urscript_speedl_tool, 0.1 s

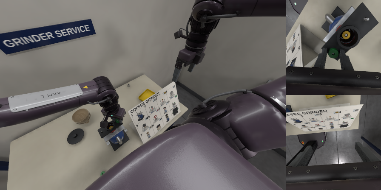R 192 287 365, 0 100 0, 79 0 62, 110. L -150 534 244, 0 100 0, -97 0 26, 32. Base. Camera 750, 0 77 63, 100 0 0

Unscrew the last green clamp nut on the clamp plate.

speedl(in_tool([0.000, 0.000, 0.000, 0.00, 0.00, 0.00]), a=5) # right
rq_move(0) # right
speedl(in_tool([0.001, -0.001, -0.018, 0.00, 0.00, 2.24]), a=5) # left
rq_move(182) # left
set_base([0.000, 0.000, 0.00])
